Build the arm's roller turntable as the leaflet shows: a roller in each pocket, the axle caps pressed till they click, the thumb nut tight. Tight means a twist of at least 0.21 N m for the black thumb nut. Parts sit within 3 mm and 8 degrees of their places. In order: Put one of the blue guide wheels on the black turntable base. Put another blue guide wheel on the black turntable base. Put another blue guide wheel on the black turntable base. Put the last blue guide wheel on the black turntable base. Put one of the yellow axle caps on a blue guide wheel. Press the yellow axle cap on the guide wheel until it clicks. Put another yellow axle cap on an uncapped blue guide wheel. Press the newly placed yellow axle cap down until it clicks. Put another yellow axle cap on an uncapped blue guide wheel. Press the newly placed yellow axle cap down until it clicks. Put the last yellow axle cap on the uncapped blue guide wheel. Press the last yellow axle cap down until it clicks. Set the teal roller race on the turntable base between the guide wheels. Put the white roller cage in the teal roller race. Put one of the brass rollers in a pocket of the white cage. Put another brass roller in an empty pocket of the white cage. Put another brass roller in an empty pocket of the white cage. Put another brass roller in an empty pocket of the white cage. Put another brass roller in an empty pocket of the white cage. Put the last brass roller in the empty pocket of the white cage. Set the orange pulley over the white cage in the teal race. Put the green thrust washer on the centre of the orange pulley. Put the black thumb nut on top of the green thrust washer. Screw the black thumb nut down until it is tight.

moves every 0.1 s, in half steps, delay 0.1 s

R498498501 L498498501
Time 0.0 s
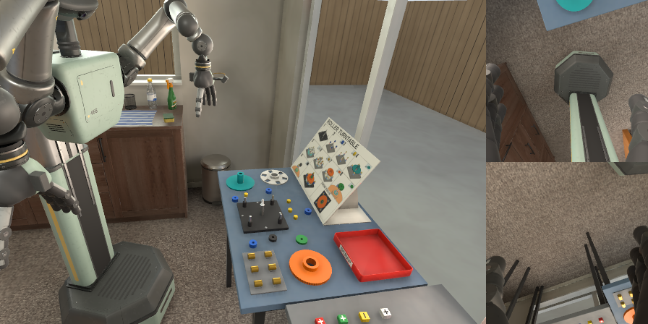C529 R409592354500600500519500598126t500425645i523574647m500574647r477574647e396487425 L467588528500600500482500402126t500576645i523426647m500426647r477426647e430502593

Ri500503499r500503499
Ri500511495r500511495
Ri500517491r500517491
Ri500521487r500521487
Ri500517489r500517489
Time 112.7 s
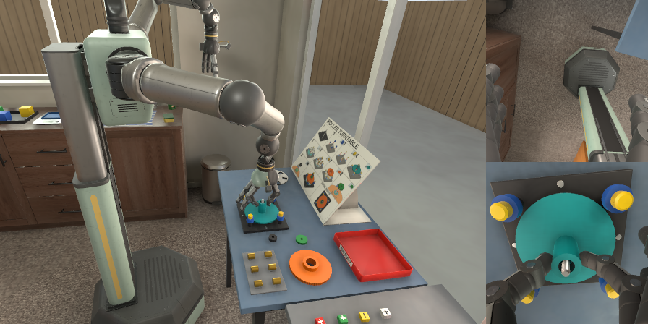C529 R525654461500600500401500483024t500478644i523578645m500519646r477586642e503544402 L467568595500600500534500406126t500576645i523426647m500426647r477426647e399488625

R497508499
hold
hold
hold
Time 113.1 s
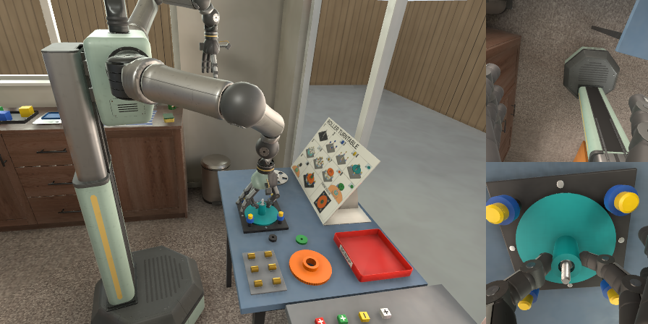C529 R525656461500600500401500483024t500478644i523578645m500519646r477586642e503545402 L467568595500600500534500406126t500576645i523426647m500426647r477426647e399488625

R496498500t500508498m500488496
R496498500500498500500t500501500m500499500
Rt500499500m500501500
hold
Rt500500499m500501500
R499494503t500500499i500502499m500502500r500501499
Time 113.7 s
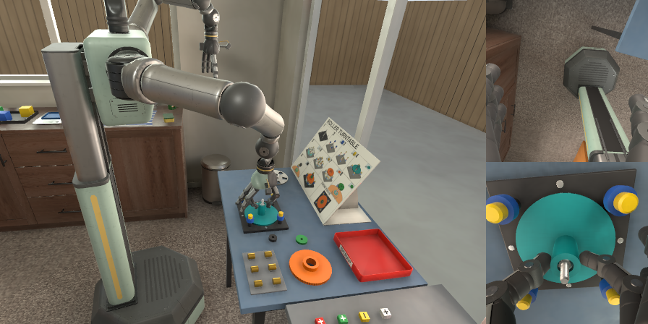C529 R525656461500600500402500483028t500475645i523578645m500520646r477586642e503545402 L467568595500600500534500406126t500576645i523426647m500426647r477426647e399488625

R505476511t500496499i500503499m500506500r500502499
R513458527t500491500i500514493m500509500r500509494
R524464555t500488500i500517491m500512500r500510493e527478551
R536480580500498500500i500516490m500511500r500507495
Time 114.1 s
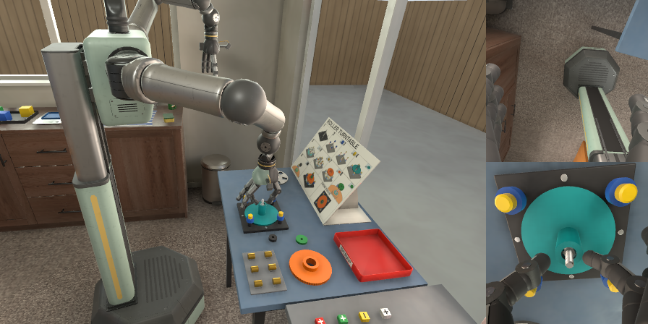C529 R527650465500600501402500483039t500470644i523586641m500527646r477591639e505541407 L467568595500600500534500406126t500576645i523426647m500426647r477426647e399488625

R543496595499496498500i500511492m500507500r500504496
R541508595500496500500r500504497
R539510595500496500500i500506494r500504496
R536510594500496500500i500504496r500505496
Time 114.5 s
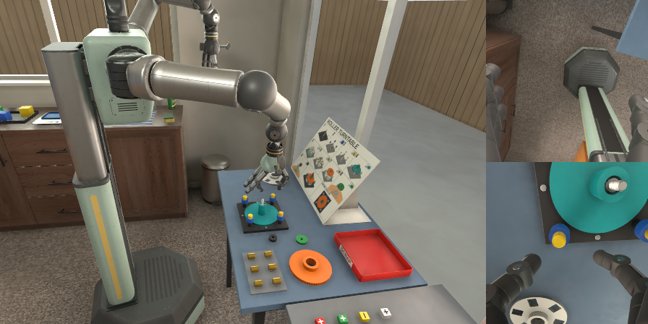C529 R537650486499600500402499480054t500463644i523599632m500535646r477595635e513543428 L467568595500600500534500406126t500576645i523426647m500426647r477426647e400488625

R531510596499496498500i500503497
R524510595501496497500i500502498r500504497
R516510599502496499500r500504496
R511510601502496499500r500504496
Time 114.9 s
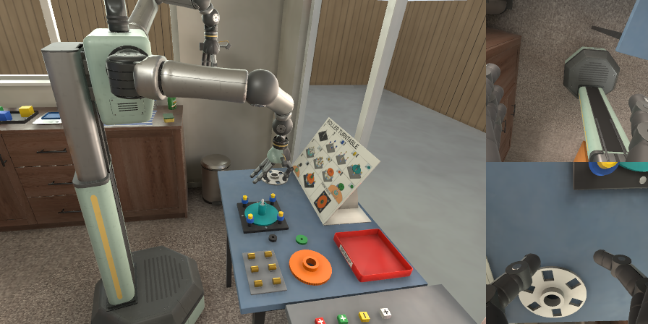C529 R543653507499600500403499477055t500463644i523599633m500535646r477599632e514547451 L467568595500600500534500406126t500576645i523426647m500426647r477426647e399488625

R506512599499496498500
R502514592499496498500i500502498r500502498
R498520574
R498522547502498499500
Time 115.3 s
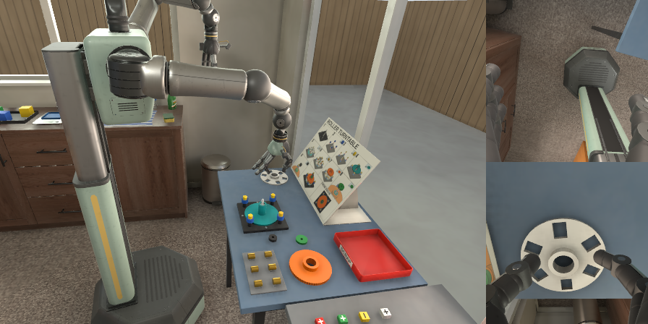C529 R545656529499600499403499474055t500463644i523597634m500535646r477598633e509552474 L467568595500600500534500406126t500576645i523426647m500426647r477426647e399488625

R499512521i500506495r500505496
R499502503
Ri500506494
Ri500503497
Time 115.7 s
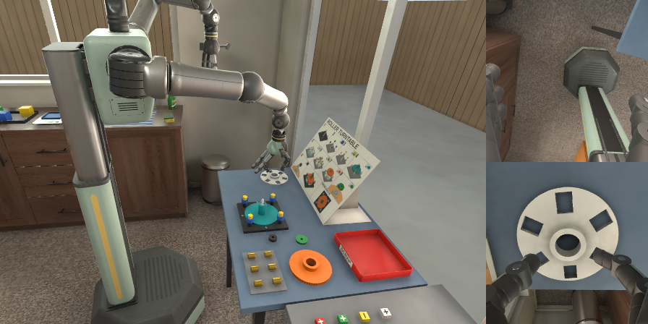C529 R545659533499600500404499474055t500463644i523601631m500535646r477600631e508554478 L467568595500600500534500406126t500576645i523426647m500426647r477426647e399488625

Rr500502498
Ri500503497
R498498496
R499500494r500503498
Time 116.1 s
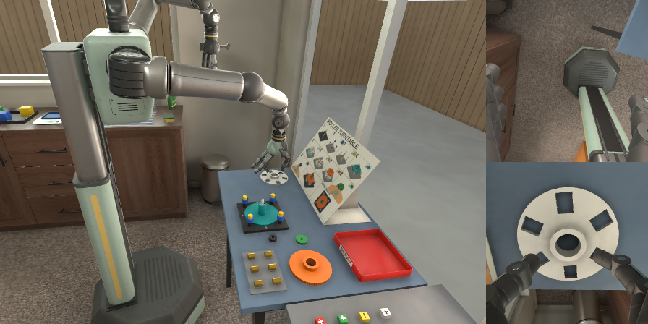C529 R545659534500600500404500473055t500463644i523600631m500535646r477601631e508554478 L467568595500600500534500406126t500576645i523426647m500426647r477426647e399488625

hold
Rr500502498
hold
hold
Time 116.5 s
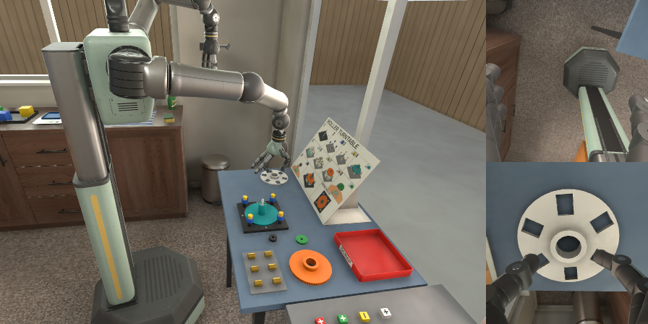C529 R545659533500600500404500474055t500463644i523600631m500535646r477603629e508554477 L467568595500600500534500406126t500576645i523426647m500426647r477426647e399488625

R495510494
R493524490
R494530492
R497524495
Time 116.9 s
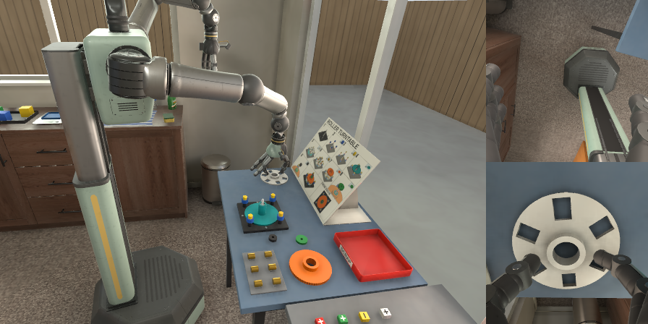C529 R544663532500600500404500474055t500463644i523600631m500535646r477603629e507557477 L467568595500600500534500406126t500576645i523426647m500426647r477426647e399488625

R498512496
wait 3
Rt500501501i500502498m500499501
Rt500505501m500495501
Rt500508500m500492500
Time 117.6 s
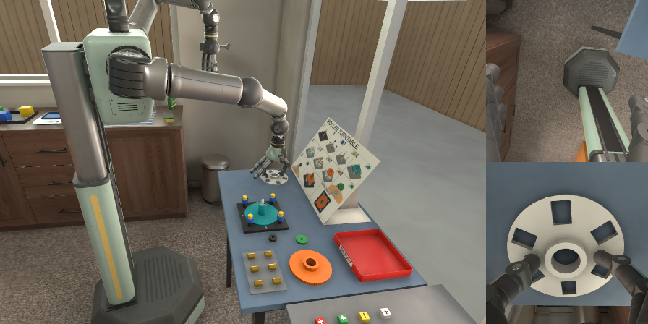C529 R544665532500600500404500473055t500463645i523600631m500535646r477603629e507558478 L467568595500600500534500406126t500576645i523426647m500426647r477426647e399488625

Rt500511500m500489500
Rt500505499i500502498m500492498r500498502
R496500497t500510498i500499501m500486497r500494505
R496500497t500513496i500496503m500481494
